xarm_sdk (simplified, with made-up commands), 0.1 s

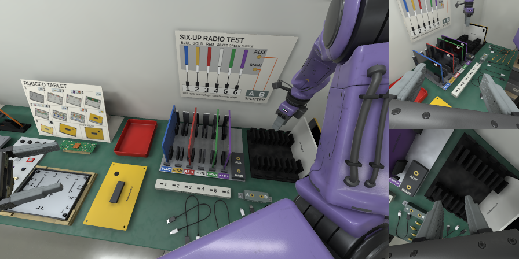R 374 -491 1039, 0 0 -100, 30 -95 0, 38. L 384 221 1185, 13 -94 -33, -98 -7 -17, 94. Base. Head -21 52. Camera 120 -27 1527, 57 -22 -79, -36 -93 0
right.set_servo_cartesian([373.7, -491.2, 1039.1, -179.8, -0.2, 17.6])
right.set_gripper_position(342)
left.set_servo_cartesian([383.5, 221.3, 1184.8, -152.7, -68.2, -111.3])
left.set_gripper_position(850)
base.move(0.0, 0.0, 0.0)
head.move(-21.2, 52.3)

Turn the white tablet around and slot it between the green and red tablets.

right.set_servo_cartesian([333.1, -568.6, 1038.0, -180.0, 0.5, -7.4])
right.set_gripper_position(378)
left.set_servo_cartesian([383.6, 221.3, 1184.8, -152.7, -68.1, -111.3])
